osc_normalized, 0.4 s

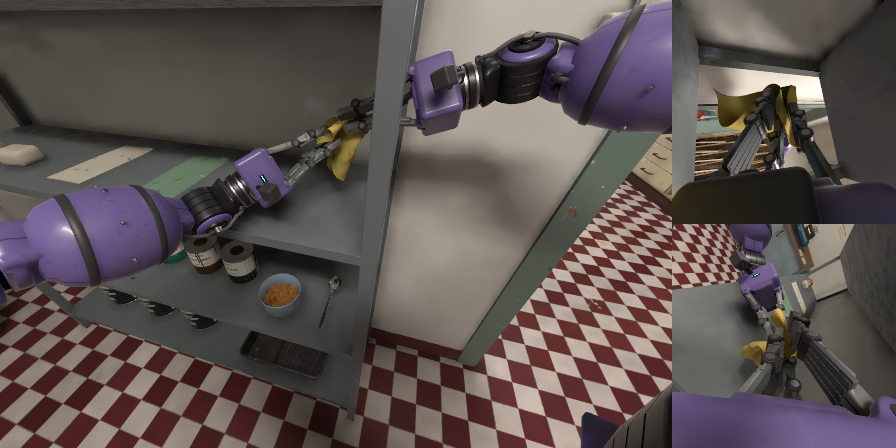R 595 -288 1093, 59 73 -34, 66 -20 72, 1. L 645 -250 1054, 4 -94 33, 37 32 87, 15. Camera 214 -42 1230, 68 -38 -62, -48 -87 0

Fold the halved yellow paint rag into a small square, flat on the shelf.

[0.000, 0.000, 0.000, 0.000, 0.000, 0.000, 0.91, -0.066, 0.011, 0.003, 0.009, 0.020, 0.046, 0.84]
